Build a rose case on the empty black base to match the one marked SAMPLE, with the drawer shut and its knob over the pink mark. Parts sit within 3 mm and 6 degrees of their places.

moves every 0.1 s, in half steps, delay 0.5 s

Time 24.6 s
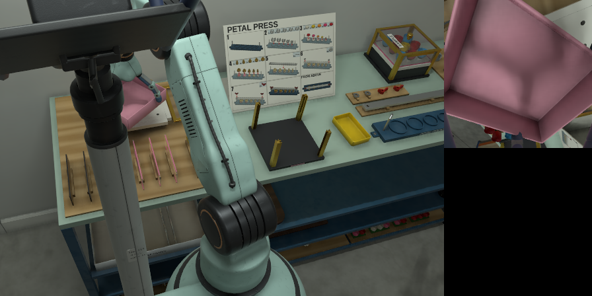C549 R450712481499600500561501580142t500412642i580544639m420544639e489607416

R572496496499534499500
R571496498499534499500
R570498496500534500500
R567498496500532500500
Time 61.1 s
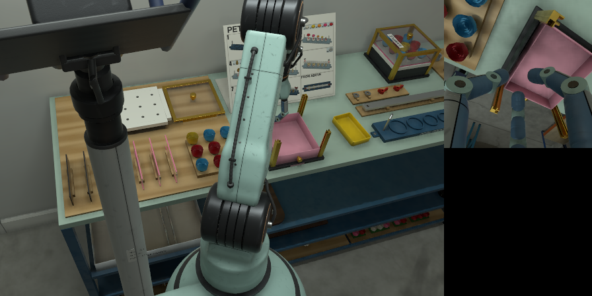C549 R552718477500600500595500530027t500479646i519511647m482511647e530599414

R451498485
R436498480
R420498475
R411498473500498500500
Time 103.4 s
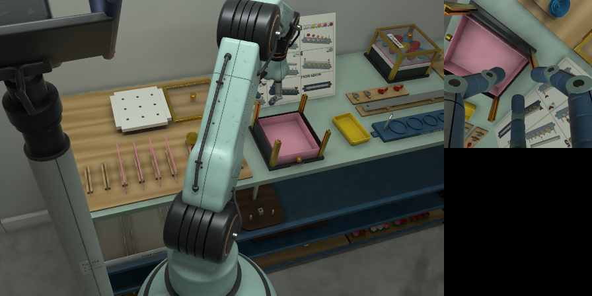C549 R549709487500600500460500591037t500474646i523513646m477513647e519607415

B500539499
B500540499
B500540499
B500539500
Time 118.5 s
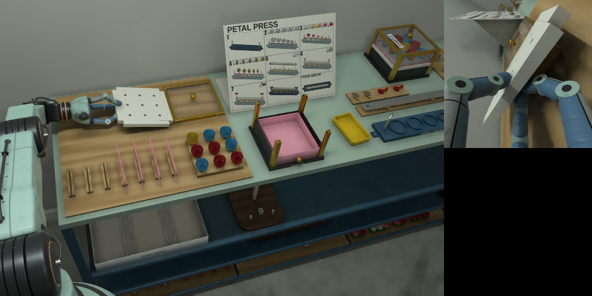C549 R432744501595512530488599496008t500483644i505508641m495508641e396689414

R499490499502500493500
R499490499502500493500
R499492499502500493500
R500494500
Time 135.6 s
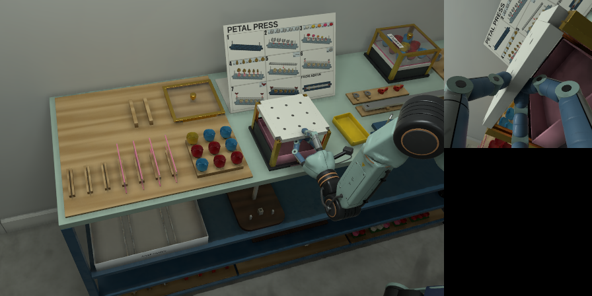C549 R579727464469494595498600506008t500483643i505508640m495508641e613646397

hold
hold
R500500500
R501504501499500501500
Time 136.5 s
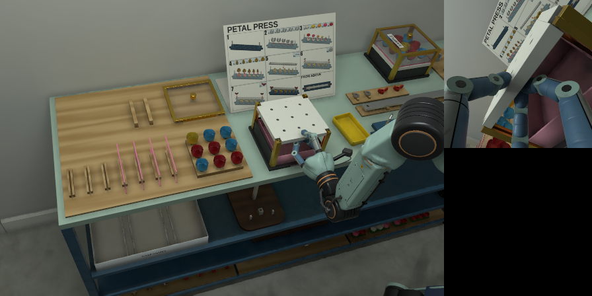C549 R579729464469494595498600505008t500483643i505508640m495508641e613647397

R500510500497500500500
R500510500
R500510500
R500508500499500499500
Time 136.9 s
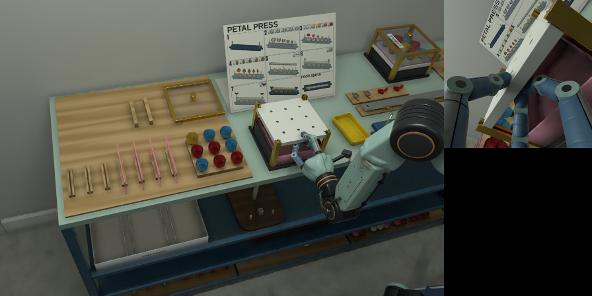C549 R579731464469496595499600504008t500483643i505508640m495508641e613648397

R501508499
R501510499497500500500
R500510500
R500510500
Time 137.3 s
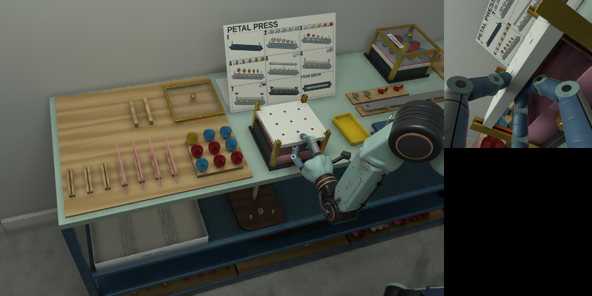C549 R579733464469497595499600502008t500483643i505508640m495508641e612650397

R500510500499500499500
R499508501
R499508501497500500500
R500508500
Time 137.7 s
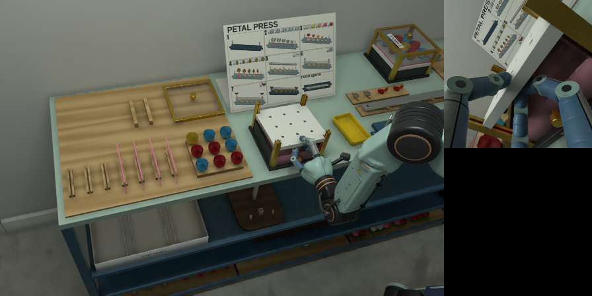C549 R579735464469499595499600500008t500483643i505508640m495508641e612650397

hold
R500500500
hold
hold
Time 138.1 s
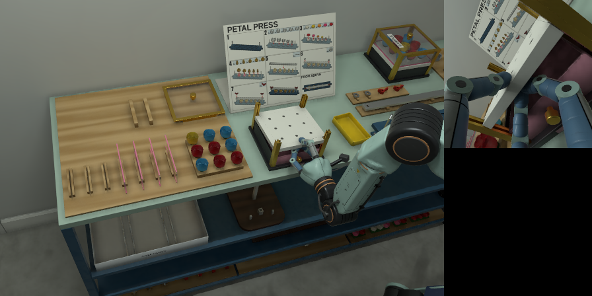C549 R579738464469501595500600499008t500483643i505508640m495508641e612651398

hold
hold
hold
hold
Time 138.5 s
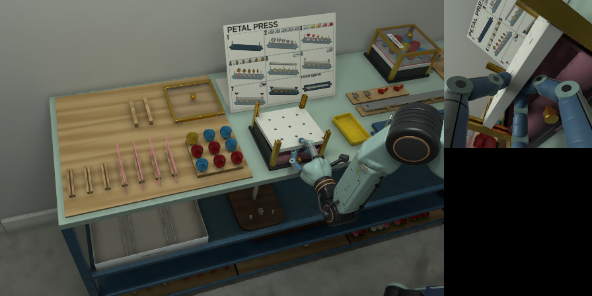C549 R579738464469502595500600498008t500483643i505508640m495508641e612651398

R500498500
hold
R500498500
Rt500523487i481485483m519485483
R500496500t500515493i489490492m511490492
R501496499t500501500i506500502m494500502
R501496499t500492503i515505506m485505506
Rt500491503i515505506m485505506
R500498500t500492502i514504504m486504504
R499498499499500499500t500497500i510502502m490502502
R497498497493500498500t500501500i507501501m493501501
R497500497487502495500t500501500i505500501
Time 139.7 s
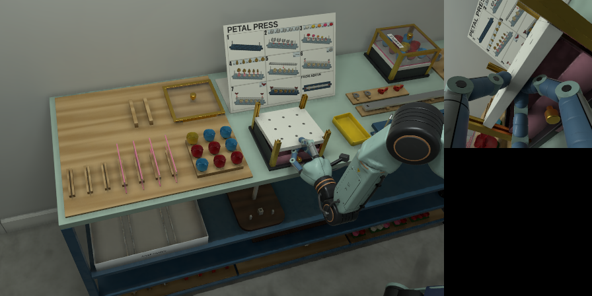C549 R579737464469502595500600498011t500482644i507509642m493509642e612651397

R499500496483502494500m498499500
R500500494482500495500i501499500
R500500494483500496500i499499500m501498500
R502500496485500495500
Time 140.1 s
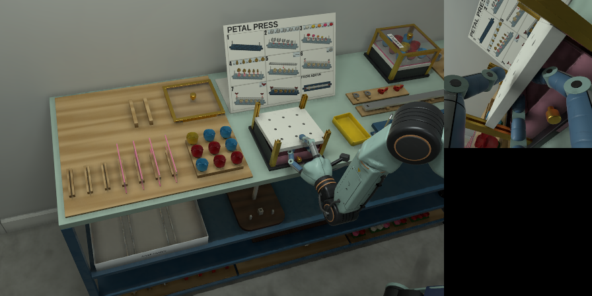C549 R579737464469502595500600498036t500474647i522513647m478513647e612650397

R502500493485500495500i497499499m503498499
R502500493486500497500i496499499
R502502496487500495500m503499499
R500502497487500495500m503499499
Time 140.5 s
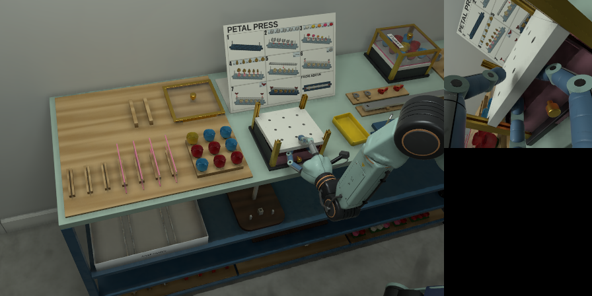C549 R579737463470514594504599487040t500475647i526514648m474514647e614644396

R502502496489500497500m503499499
R502500496490500498500
Rm502499500
R503500497m501499500
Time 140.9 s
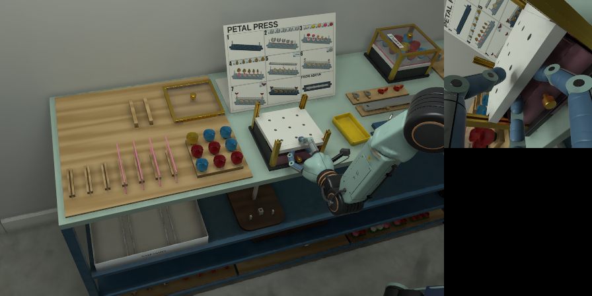C549 R579738461470525592507597476037t500475647i524513647m476513647e616638395

R502500496
R500500494t500499500i501500500m499500500
R502502496
R502502496t500498500i501501500m498500500
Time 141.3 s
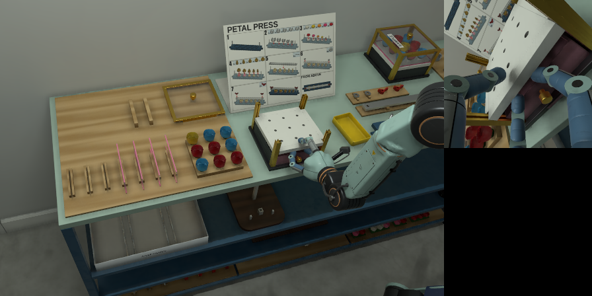C549 R579738461471533590510594469035t500475647i522513647m478513646e617634394

R502502496
R502502496t500498500i502501500m497501500
R502504496
R499506496t500498500i503501500m497501500
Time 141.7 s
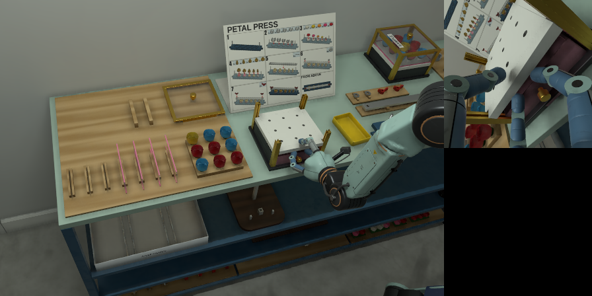C549 R580739460471534590510594468035t500474647i522513647m478513647e617633394

R499506496i502500500m498500499
R502508496t500498500i502501500m497501499
R503510497t500498500
R501510499m499501501
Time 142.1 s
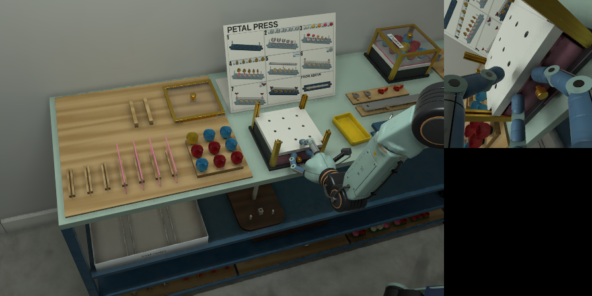C549 R580739459471534590510594468040t500472647i524514647m476514647e617634394

R500510500
R500508500
R500504500m501500500
hold
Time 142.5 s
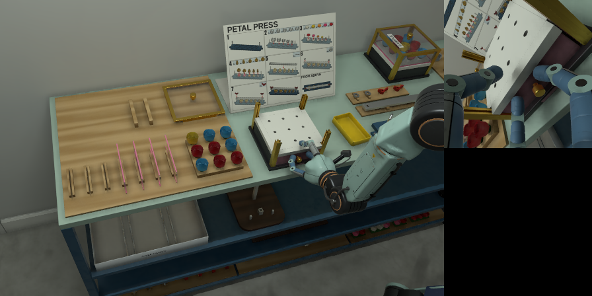C549 R580741458471534590510594468045t500470647i526515647m473515646e616635394

hold
hold
R499500501
R498500504
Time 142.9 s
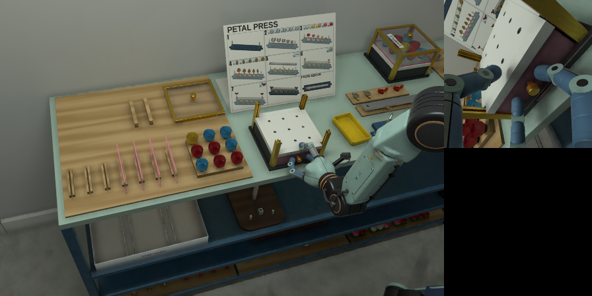C549 R580743458471534590510594468047t500469647i527516647m472516647e616637394

hold
R498500504
R498500504
R500500506
R500500506
R500500506
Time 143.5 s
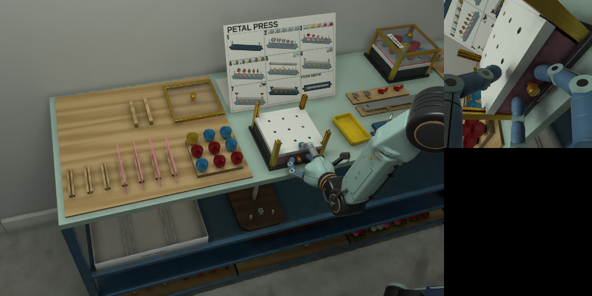C549 R580743458471534590510594468046t500469647i527516647m473516647e616637394

R498502504
R498500504
R498500504i501499500
R500500506
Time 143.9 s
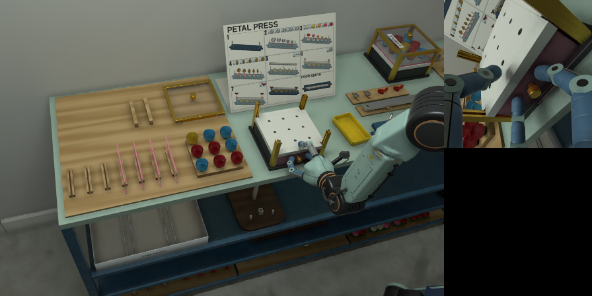C549 R580743459471534590510594468046t500469647i526516647m473516647e616637395

R500500500m500499500
Ri501499500
hold
hold
hold
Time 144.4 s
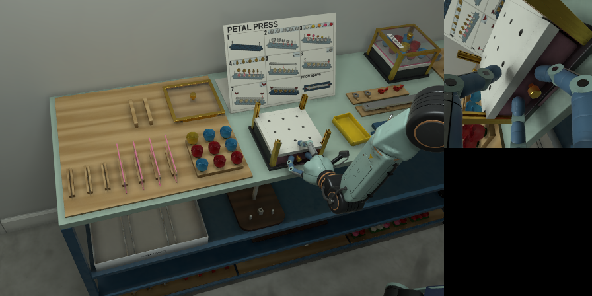C549 R580743460471534590510594468046t500469647i526516647m473516647e616637395

hold
R505500487
R510498475
R513494458
R514488450499504501500
R513482455493514507500
R510478464488522511500
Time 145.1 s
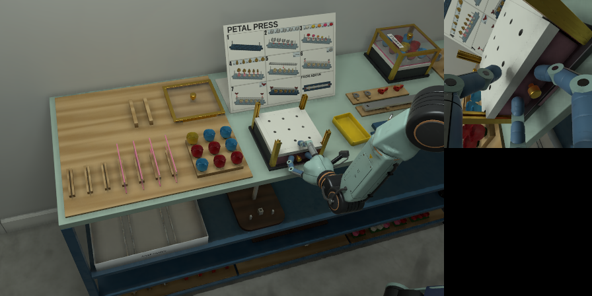C549 R580743460471534590510594468046t500469647i527515647m473516647e616637395

R506474471485526513500
R504468475484528515500
R504466480484526515500
R502464482485526513500
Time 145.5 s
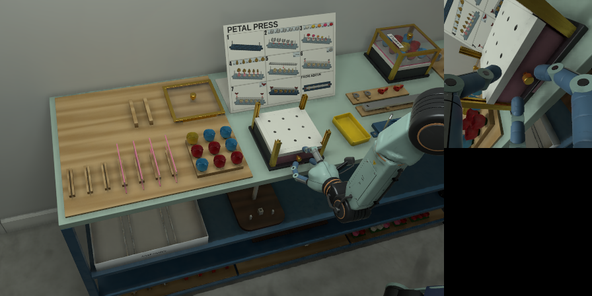C549 R582741452472534590509594467046t500469647i527515647m473515647e615635390

R502464482485528513500
R502466482484528515500
R504468483484526515500
R504470483485526513500
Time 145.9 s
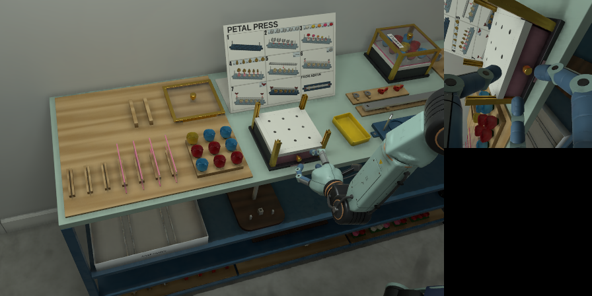C549 R585735444486542589491589456046t500469647i527515647m473515647e618624382

R504476480485526513500
R505478476484526515500
R505480476484526515500
R507482478484528515500
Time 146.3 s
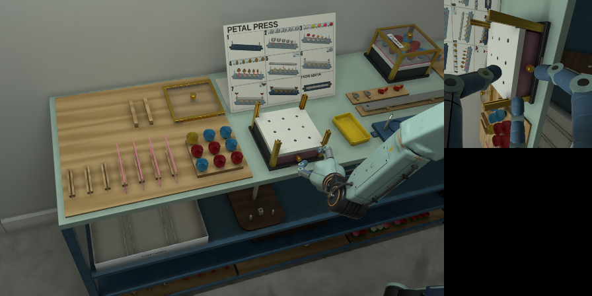C549 R586728440498552585472582450046t500469647i527515647m473515647e623615378

R505484476485526513500
R505484473485526513500
R505484473482526513500
R505484476482526513500
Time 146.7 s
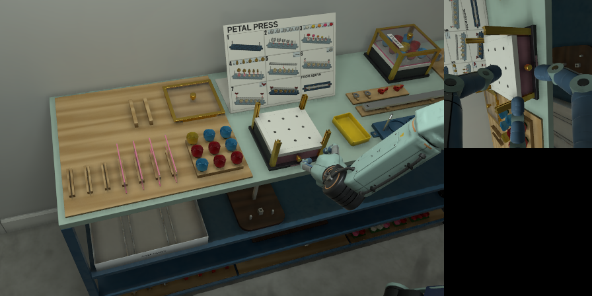C549 R588723435508562578454572448046t500469647i527515647m473515647e628610376

R505484476485526513500
R507484475485526513500
R508484473484526515500
R508484473484526515500
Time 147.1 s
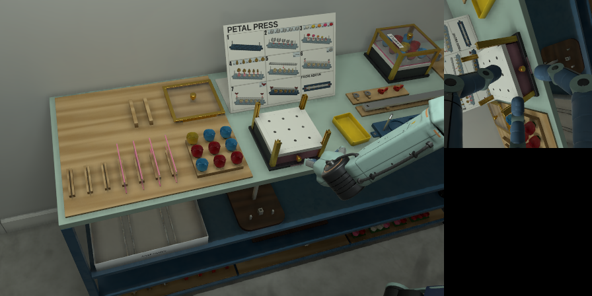C549 R589720430515570570439562451046t500469647i527515647m473515647e631606375

R510486472484526515500
R508486471484528515500
R508486471485528513500
R508488471485526513500
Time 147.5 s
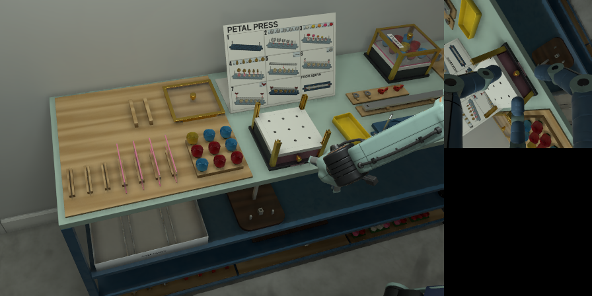C549 R591716423519581556422547459046t500469647i527515647m473515647e637601375

R510490472484526515500
R510490469484526515500
R511492468482526513500
R511492468482526513500
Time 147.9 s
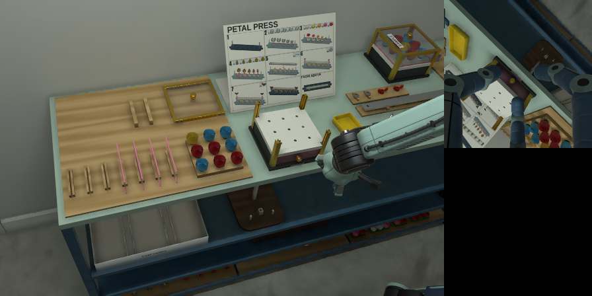C549 R593713417519589542410533471046t500469647i527515647m473515647e642597374

R510492469484526515500
R510494466484526515500
R510494466485526513500
R510496466485524513500
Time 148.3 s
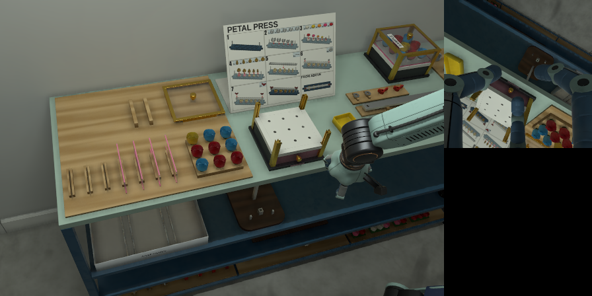C549 R594711411517594529404522484046t500469647i527515647m473515647e646595374

R510498469485522513500
R508498473487520512500
R507498480490516509500
R503500486494510505500
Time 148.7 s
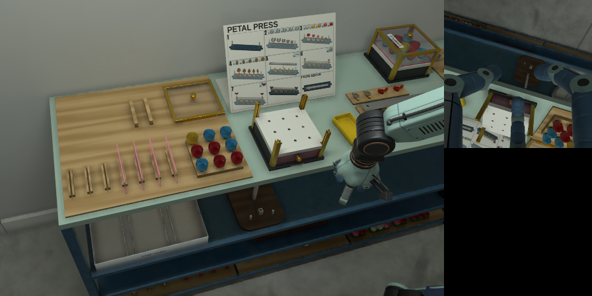C549 R597710402510599513401510504046t500469647i527515647m473515647e653590373

R500500494497506503500
hold
hold
R501500499
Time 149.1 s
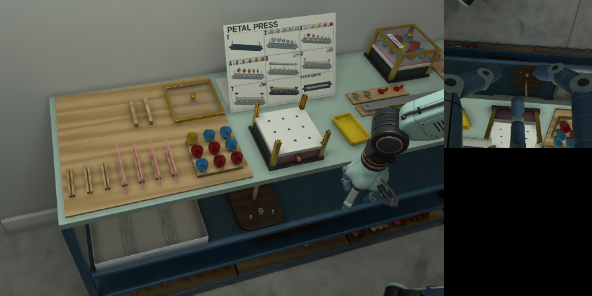C549 R598709396503600504402502518046t500469647i527515647m473515647e657588372

B501502498
R500500500 B504504495
B508507492
B511511489
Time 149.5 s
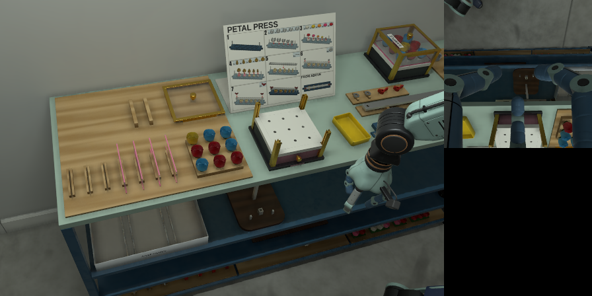C549 R599709394500600500403500523046t500469647i527515647m473515647e659588372

B514514486
B517517482
B519519480
B522522477
